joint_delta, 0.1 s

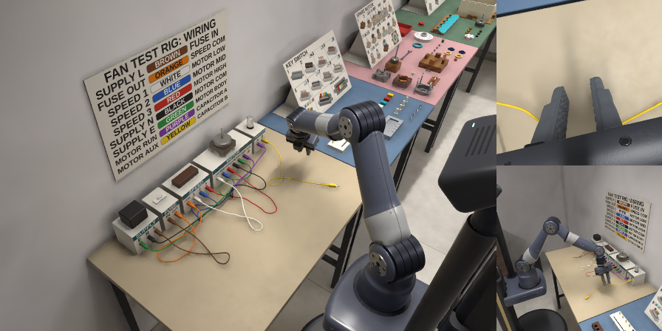R joints 27 45 72 -25 51 69, 537 -329 895, 6 -40 -91, -99 -13 -1, 26. Torso joints 448. Base. Camera -7 726 1906, 45 -58 -68, -79 -61 0

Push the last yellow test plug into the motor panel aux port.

R508488523486585731500
